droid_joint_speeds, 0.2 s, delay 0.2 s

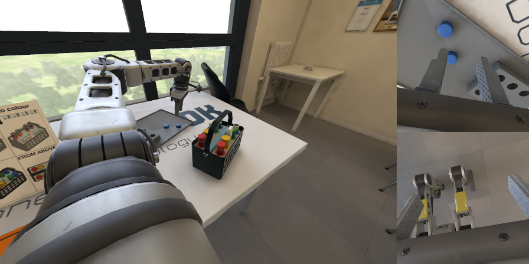R joints 107 49 -70 112 -65 115 -109, 351 -198 1047, 0 0 -100, 0 -100 0, 110. L joints -9 99 3 73 -90 90 -61, 326 648 884, -11 16 -98, -71 -70 -3, 38. Torso joints 303. Base. Head 58 36. Camera 86 74 1192, 43 69 -59, 85 -53 0

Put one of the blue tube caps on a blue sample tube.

[-0.01, 0.01, 0.00, 0.02, -0.01, -0.01, 0.00, 0.00, -1.11, 0.36, 0.10, -0.43, 0.51, -0.60, -0.44, 0.66, 0.006, 0.000, 0.000, 0.00, 0.00, 0.00]
